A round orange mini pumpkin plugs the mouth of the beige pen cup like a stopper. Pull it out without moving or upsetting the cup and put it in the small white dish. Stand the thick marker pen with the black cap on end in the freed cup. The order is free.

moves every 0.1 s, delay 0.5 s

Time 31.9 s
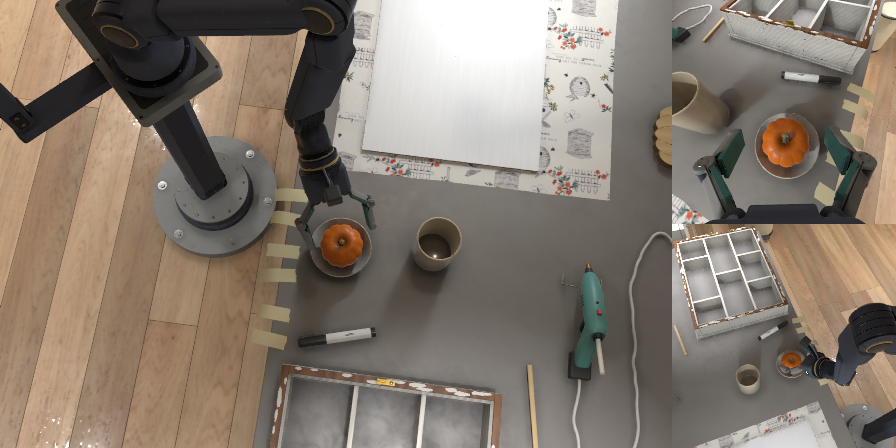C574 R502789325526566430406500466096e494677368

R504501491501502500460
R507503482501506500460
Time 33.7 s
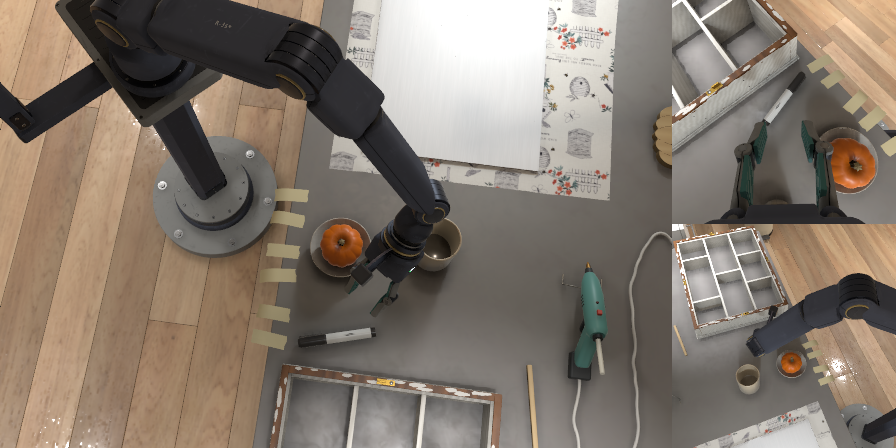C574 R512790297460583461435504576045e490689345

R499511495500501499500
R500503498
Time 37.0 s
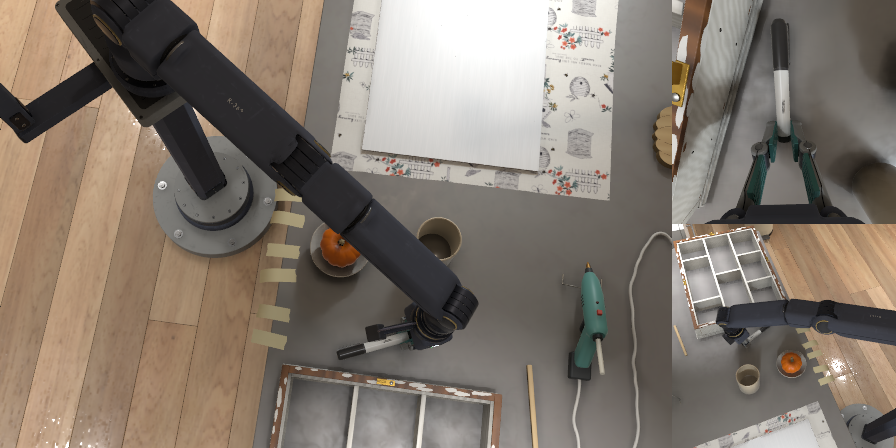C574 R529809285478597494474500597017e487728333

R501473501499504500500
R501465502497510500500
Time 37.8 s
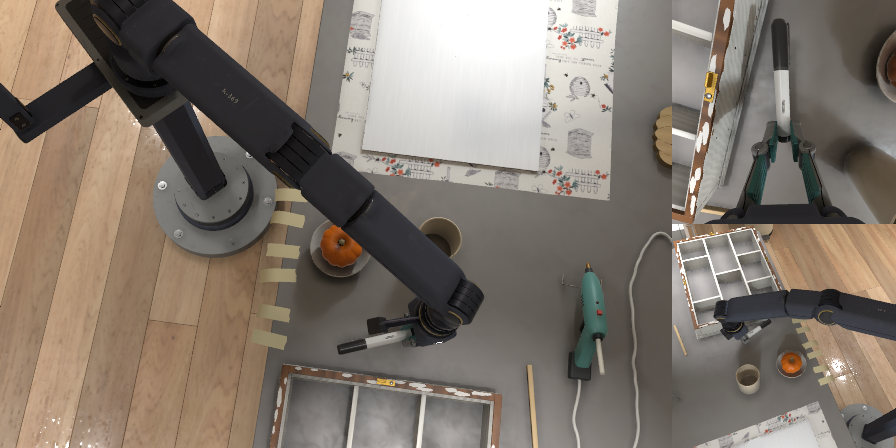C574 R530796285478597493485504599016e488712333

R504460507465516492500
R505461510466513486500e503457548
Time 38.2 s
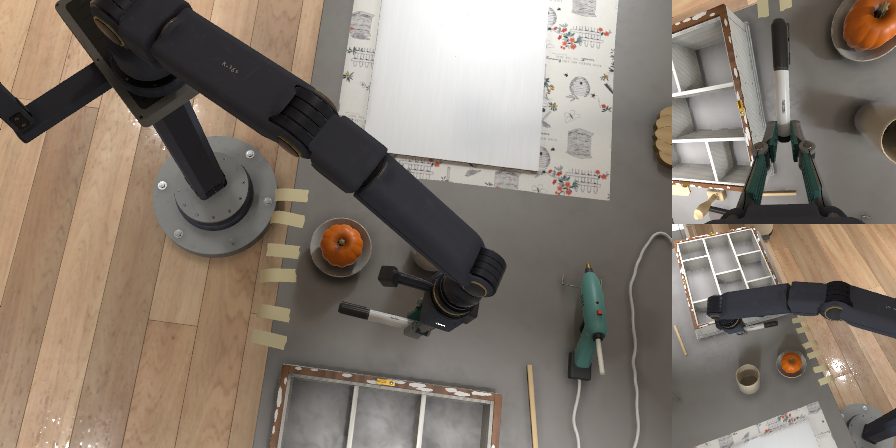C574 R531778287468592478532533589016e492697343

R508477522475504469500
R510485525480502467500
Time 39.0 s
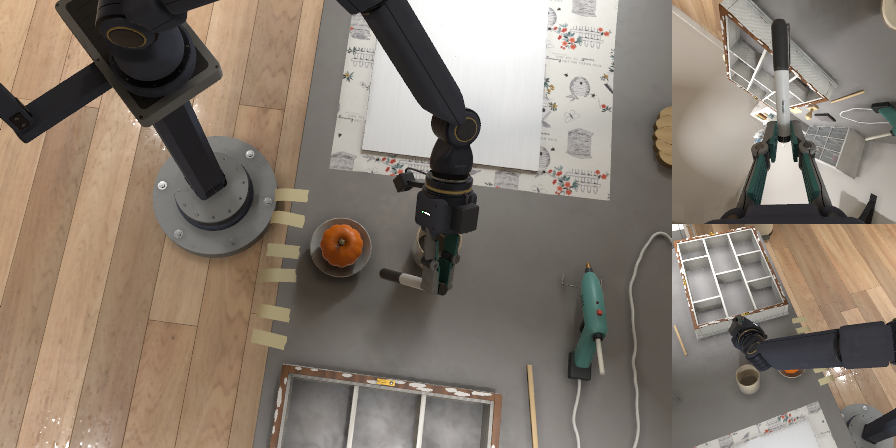C574 R537751301501557418586541530016e494672391

R508509519e501501496
R503507509500500499500e502501496
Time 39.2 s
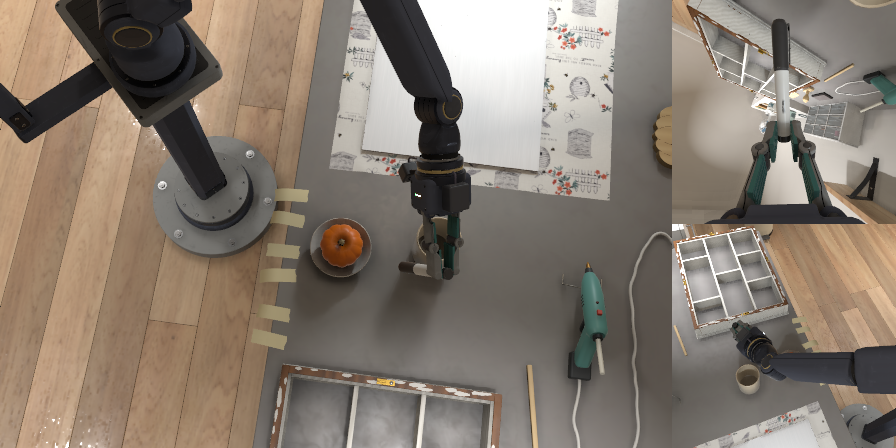C574 R538751306511551415593525527016e493672395

hold
hold
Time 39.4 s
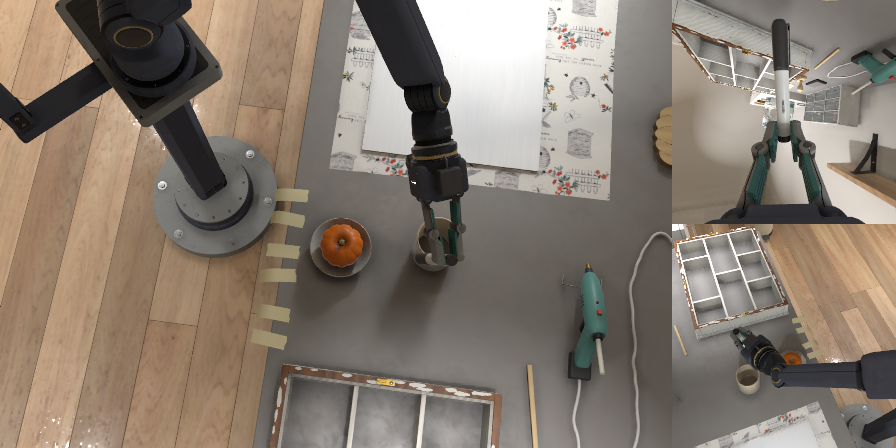C574 R541751313520546414596509527016e491670396

hold
R500507500e503503495
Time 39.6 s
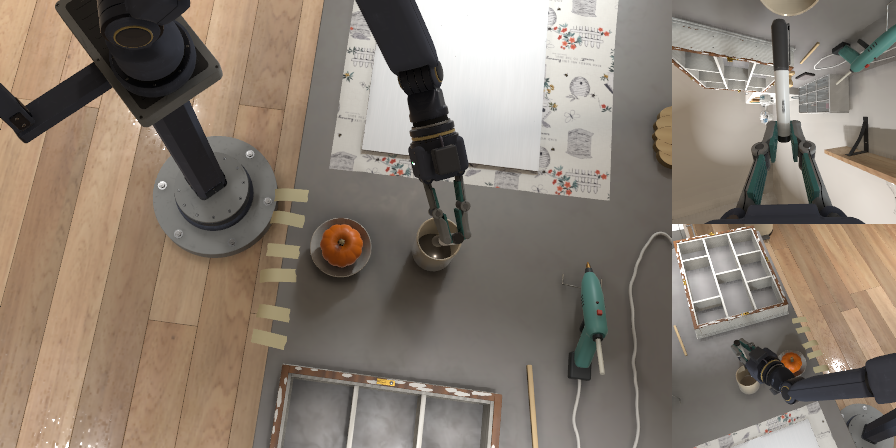C574 R543753319524543413596501528016e491670395

R500515501e506507490
R500522501e509511486
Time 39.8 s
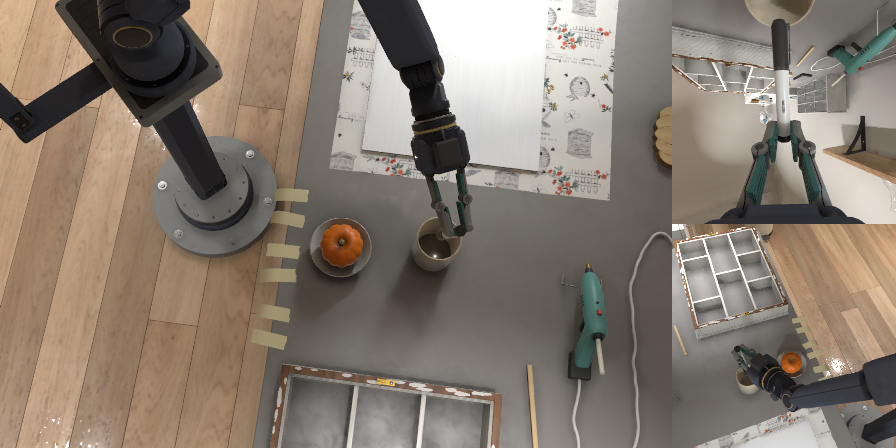C574 R543754320525543413596501528016e492670394

R500528502e511515482
R500531502501500499500e512518483
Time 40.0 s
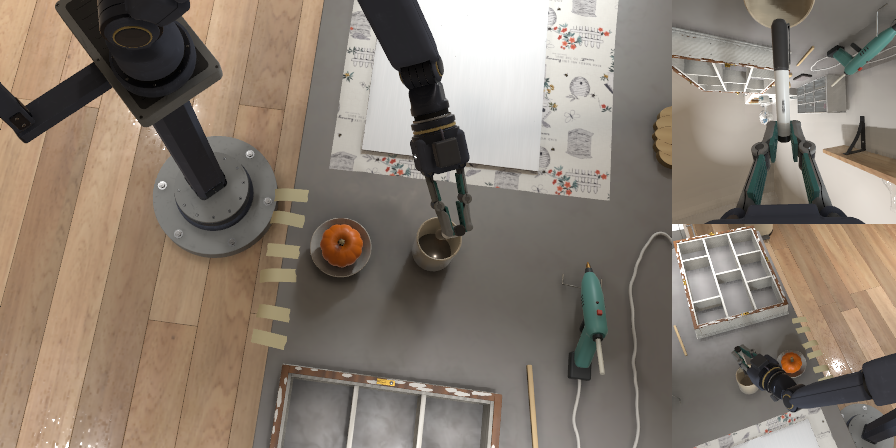C574 R543754320525543413596501528016e492670394

R500532501
R500530500
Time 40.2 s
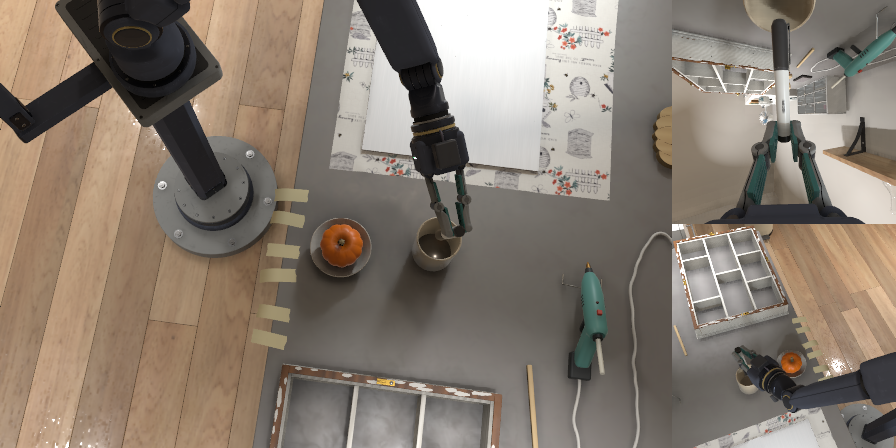C574 R543757320524543413596501527016e493671392

R500527501
R500522502
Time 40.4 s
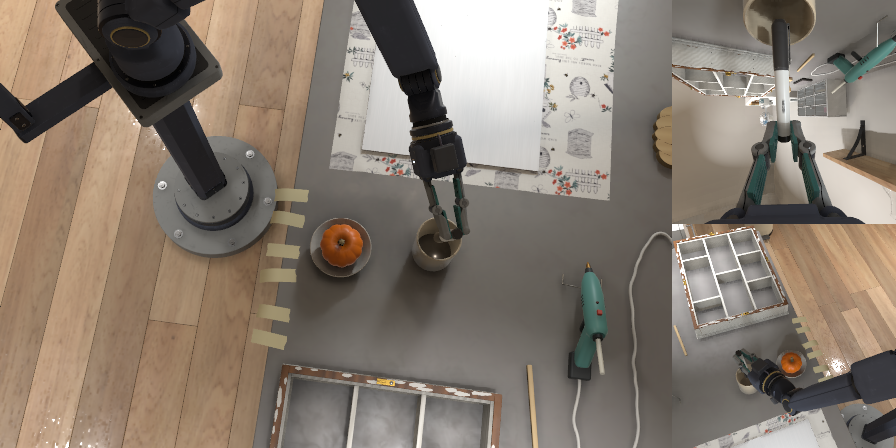C574 R543763321524543413596501527016e496675388

R500516502
R500508501
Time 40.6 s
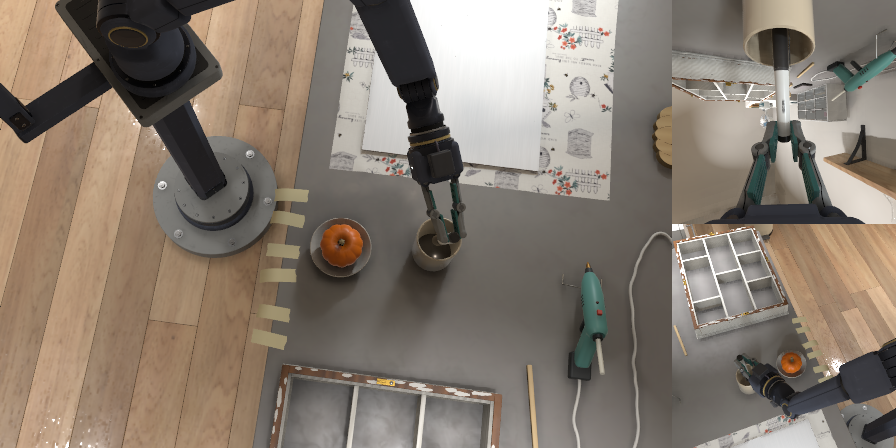C574 R544771321525544413596500527016e498680386

hold
hold
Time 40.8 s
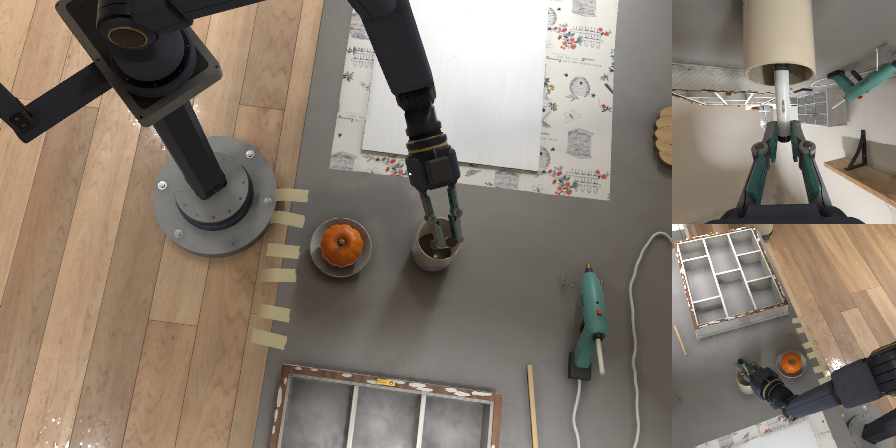C574 R544777321524544413596500527016e501685386

hold
R500501500
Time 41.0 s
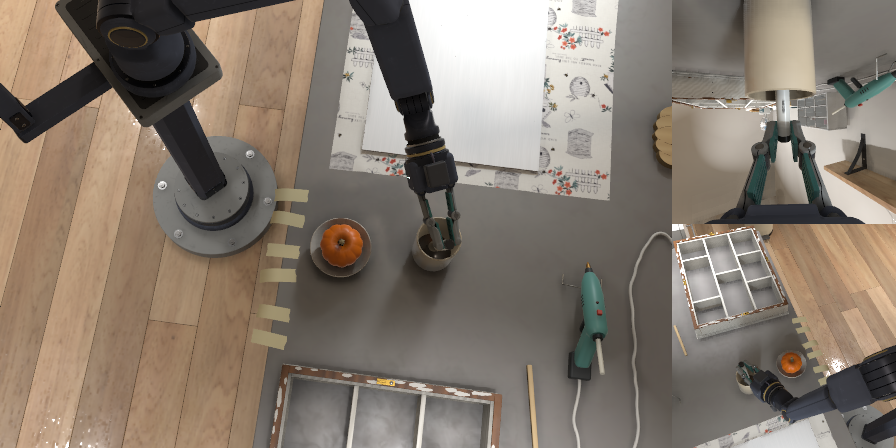C574 R544780321525544413596500527016e502688386

R500503501
R500505501
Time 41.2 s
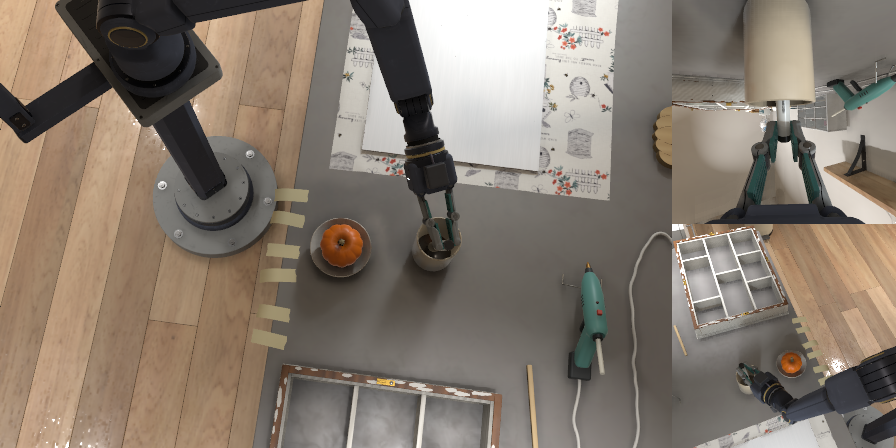C574 R543781321525544414596500527016e503688386

R501506501e501503495
R500500500e500500500
hold
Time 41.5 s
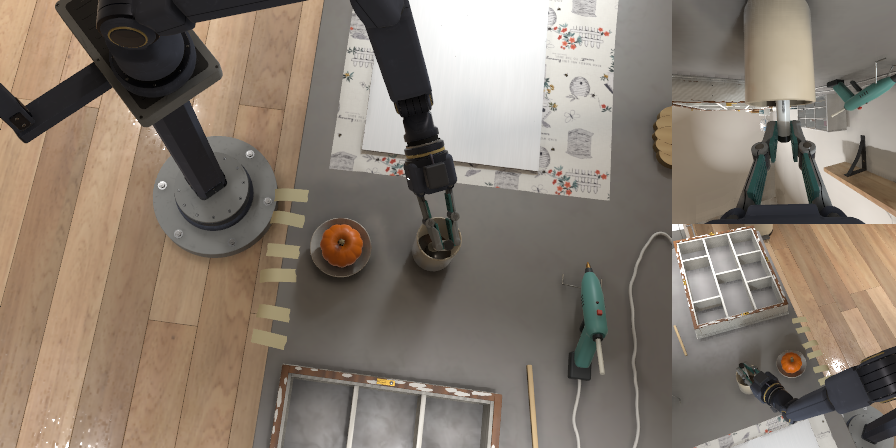C574 R543781321525544414596500527016e503688386

hold
R500500500
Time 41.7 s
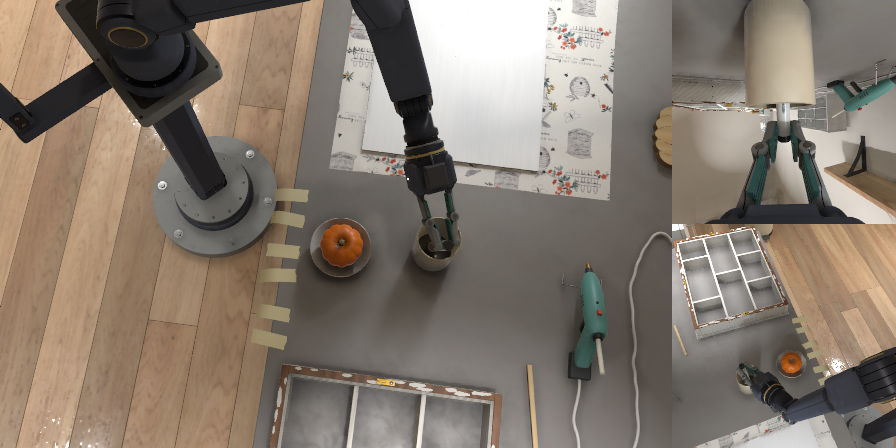C574 R543782322525544413596500527016e503689386

hold
hold
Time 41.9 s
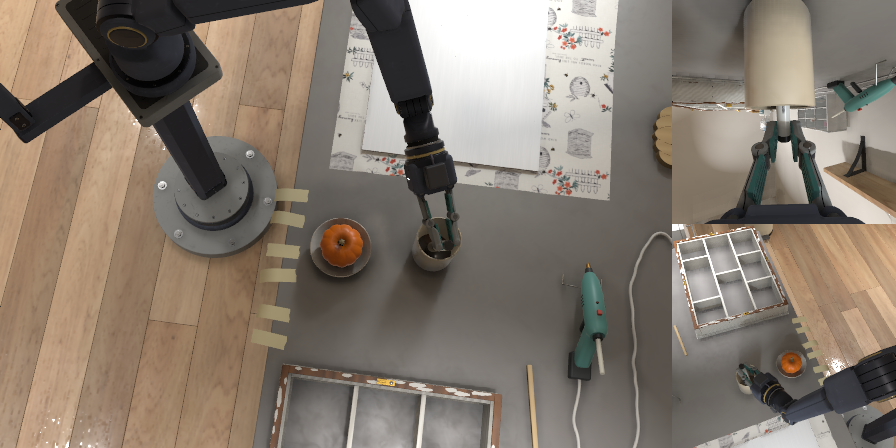C574 R544782322525544414596500527016e503689386

R500500500500500500540
R500500501500500500540
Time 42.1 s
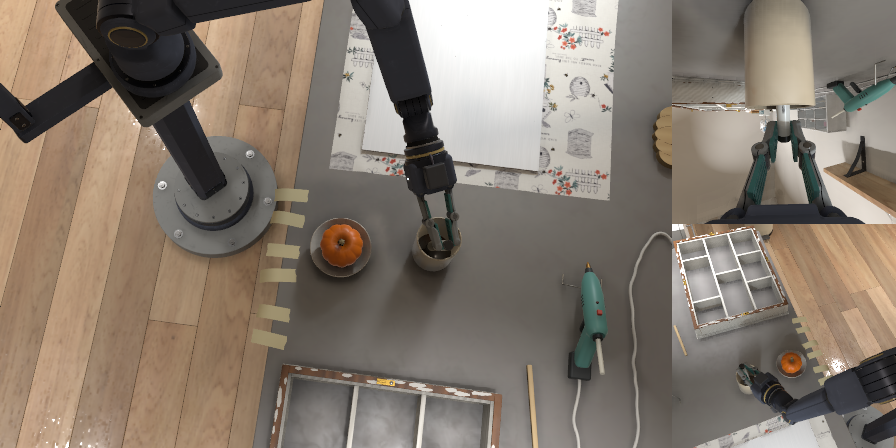C574 R543782322525544414596500527016e503689386

R500500501500500500540
R500500500500500500540
R500500500500500500540
R500500500500500500540
R500500500500500500540
R500500500500500500540
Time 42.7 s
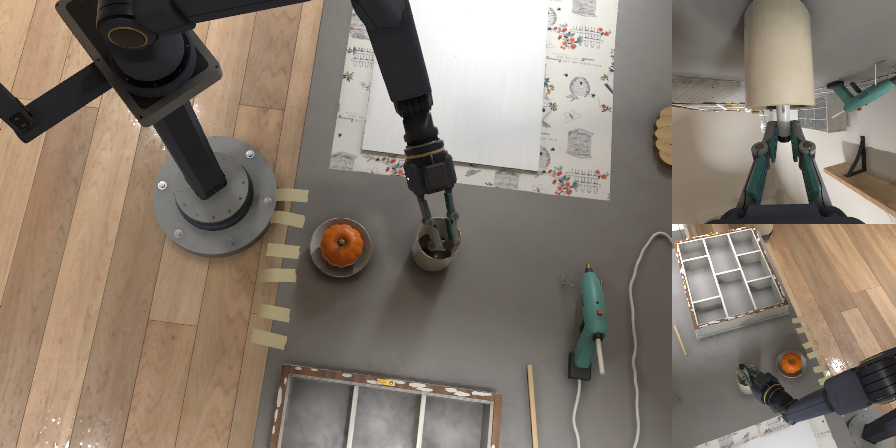C574 R543782322525544414596500527016e503689386

R500500500500500500540
R500500500500500500540
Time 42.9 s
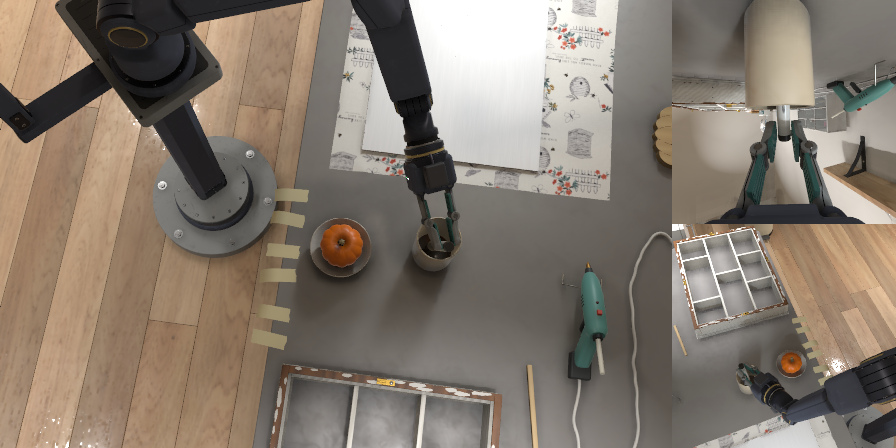C574 R543782322525544414596500527026e503689386

R500500500500500500536
hold
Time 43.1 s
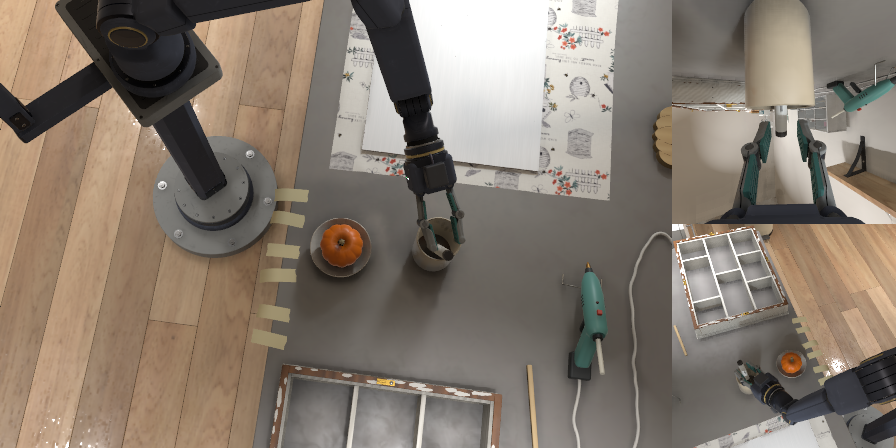C574 R543782322525544414596500527043e503689386

hold
hold
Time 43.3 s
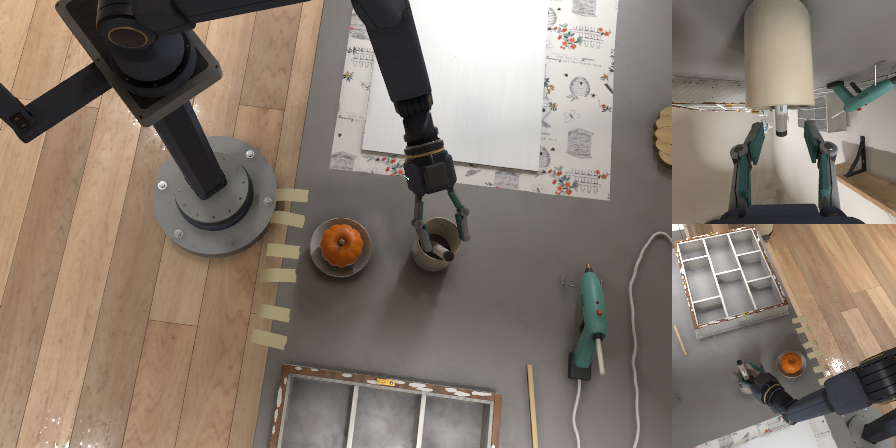C574 R543782322525544414596500527060e503689386

hold
hold
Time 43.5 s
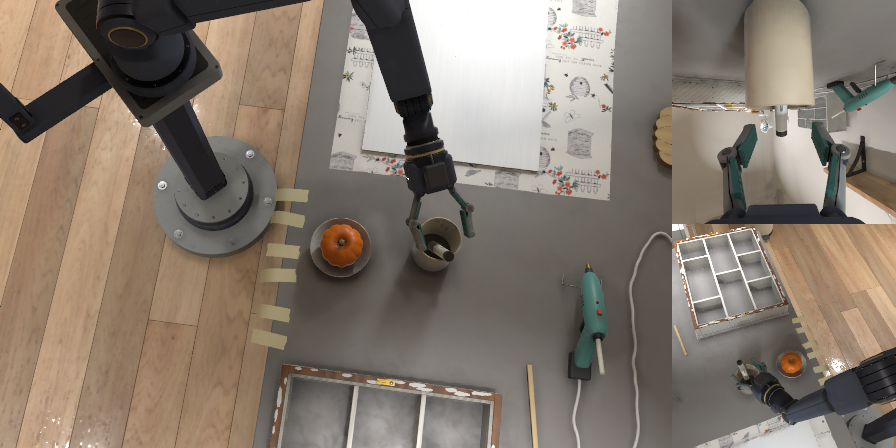C574 R543782322525544414596500527078e503689386

hold
hold
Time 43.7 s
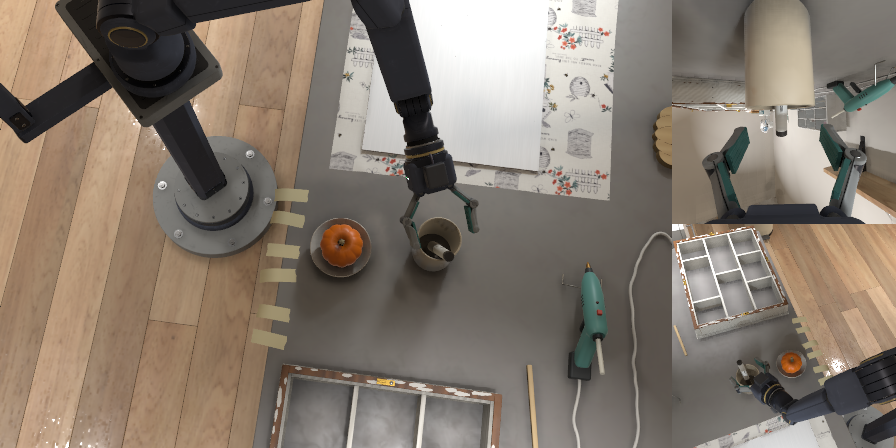C574 R543782322525544414596500527095e503689386

R500499500
R500494502e497493495
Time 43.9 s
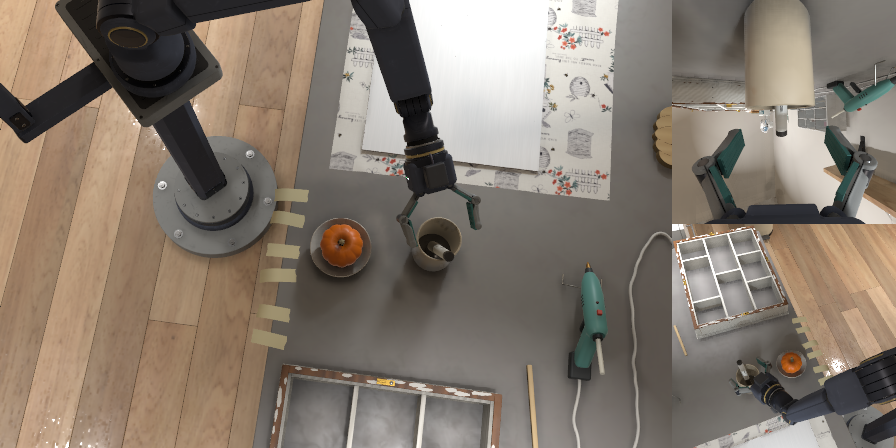C574 R543782322525544414596500527096e503689386

R499487505e494486491
R497477508e489478496
R497468511
R496463513
R495462513500500500500
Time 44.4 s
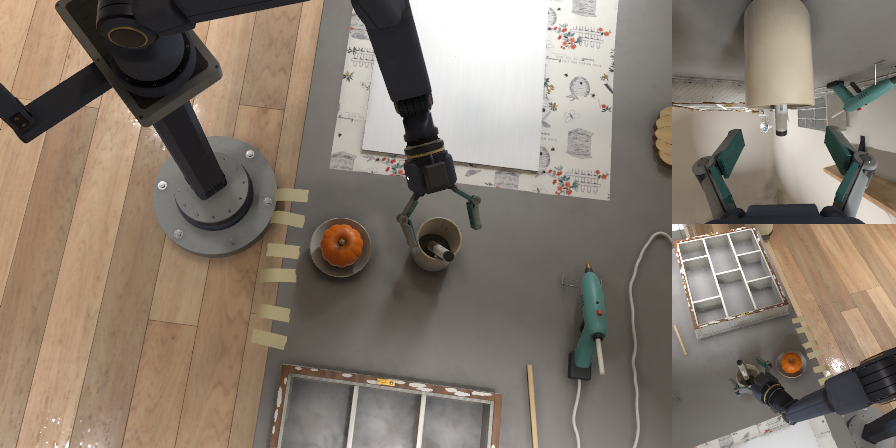C574 R544781322525544414596500527096e502688385

R496468511
R497478508
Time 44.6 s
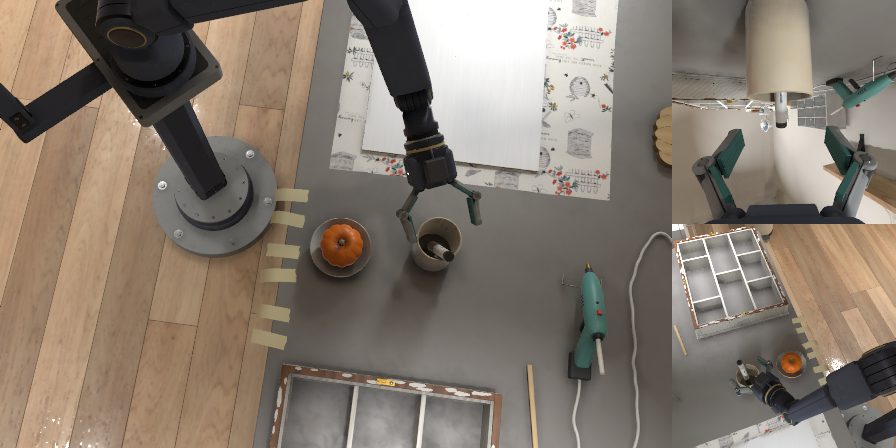C574 R543776324525544414596500527096e500683384

R499489504e493492497
hold
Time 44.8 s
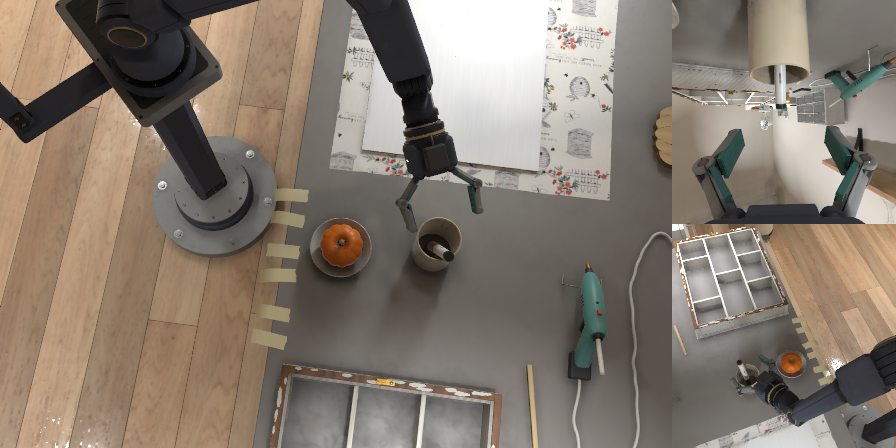C574 R542768327525544414596500528096e496676386

hold
R500500500
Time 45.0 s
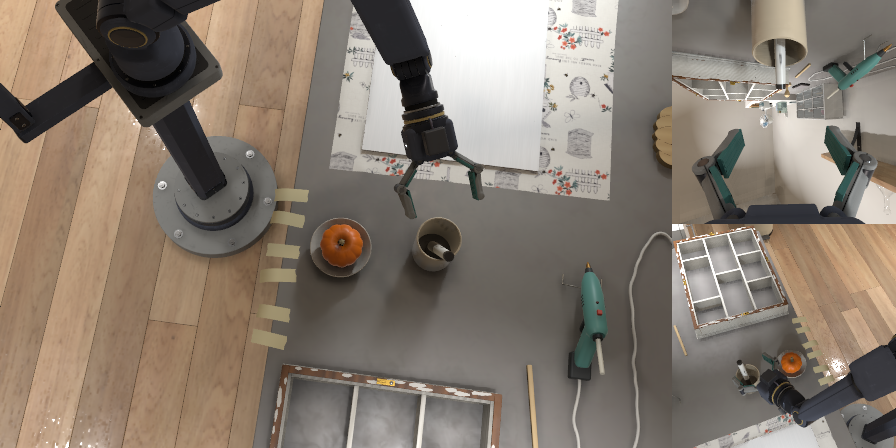C574 R541760330525544414596499528096e492670387

hold
hold
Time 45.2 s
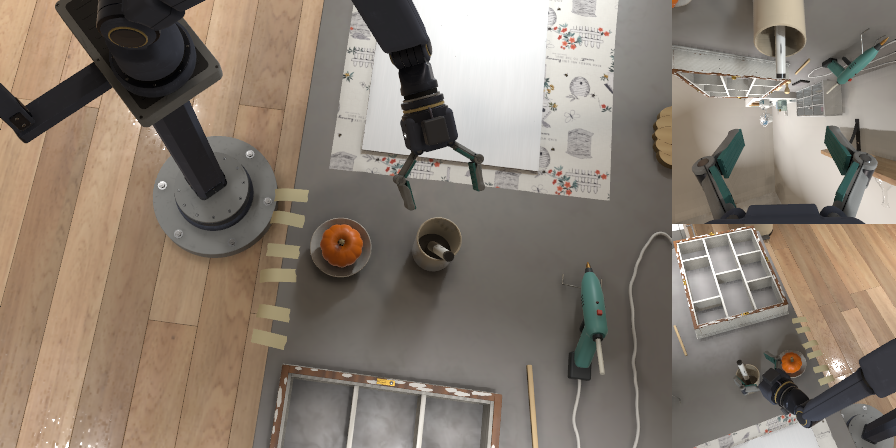C574 R541758331525544414596500528096e490667386

hold
hold
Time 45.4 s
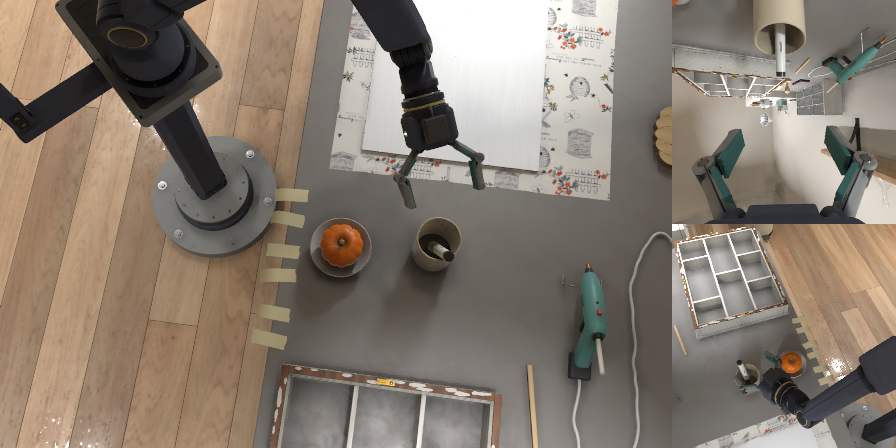C574 R541758331525544414596500528096e490668386

hold
hold
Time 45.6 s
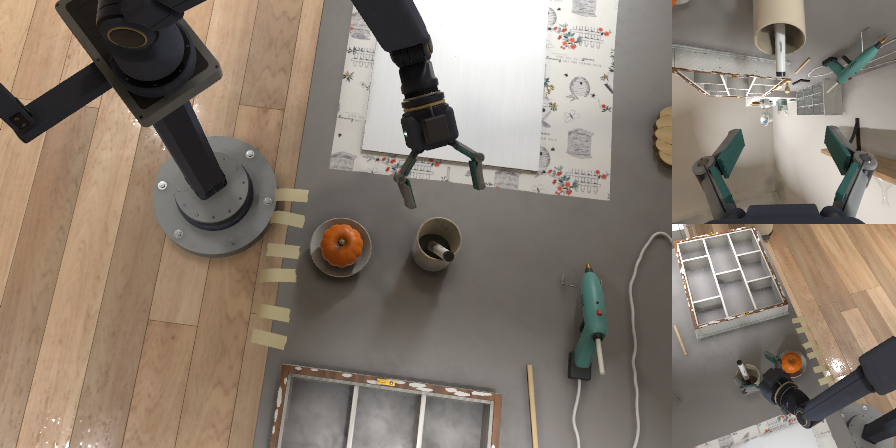C574 R541757331525544414596500528096e490667386

hold
hold
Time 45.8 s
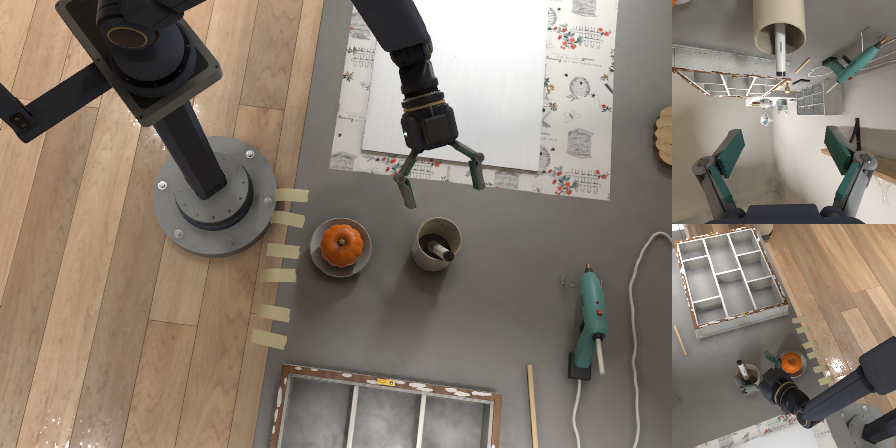C574 R541757331525544414596500528096e490667386

hold
hold
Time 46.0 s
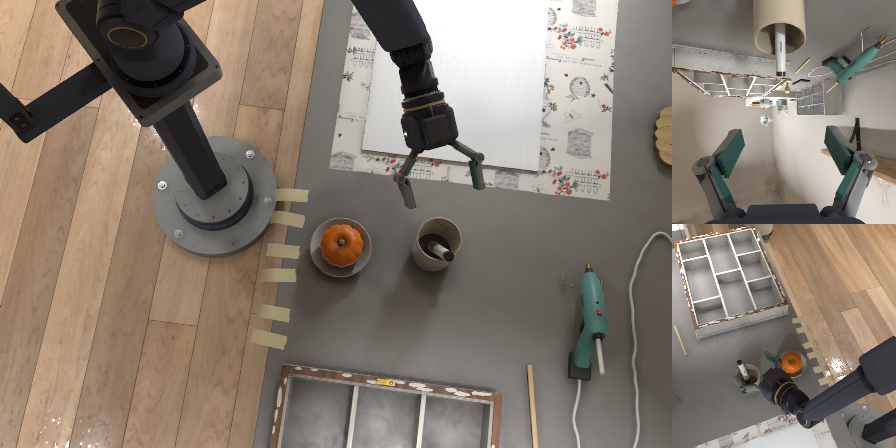C574 R541757331525544414596500528096e490667386

done
